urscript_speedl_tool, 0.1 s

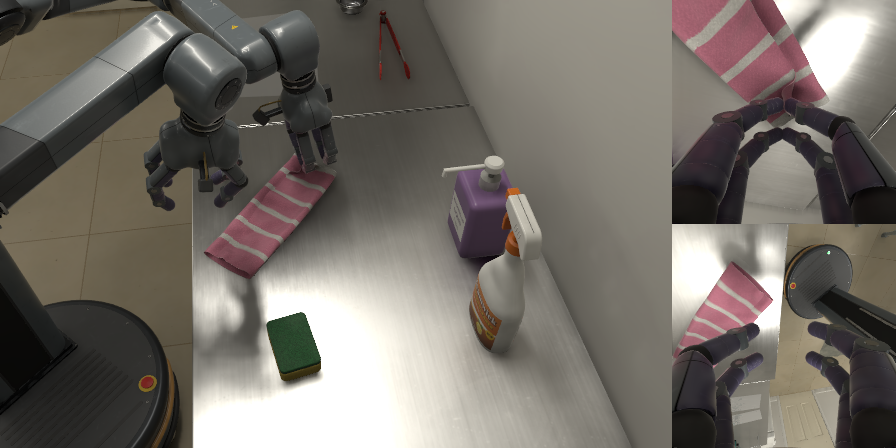R -228 722 692, -26 95 18, -94 -21 -26, 60, tips 22 -40 176, 22 40 176, -22 39 176, -22 -39 176. L -40 837 887, 13 99 1, -37 4 93, 0, tips 22 8 176, 22 -9 177, -22 -8 176, -22 5 177. Camera 1791, 0 76 65, 100 0 0

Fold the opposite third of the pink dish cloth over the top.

speedl(in_tool([0.000, 0.000, 0.000, 0.00, 0.00, 0.00]), a=5) # right
rq_move(154) # right
set_thumb([0.000, 0.000, 0.000]) # right
set_index([0.000, 0.000, 0.000]) # right
set_middle([0.000, 0.000, 0.000]) # right
set_ring([0.000, 0.000, 0.000]) # right
speedl(in_tool([-0.007, 0.068, -0.007, 0.34, 0.01, -0.05]), a=5) # left
rq_move(255) # left
set_thumb([0.000, 0.000, 0.000]) # left
set_index([0.000, 0.000, 0.000]) # left
set_middle([0.000, 0.000, 0.000]) # left
set_ring([0.000, 0.000, 0.000]) # left
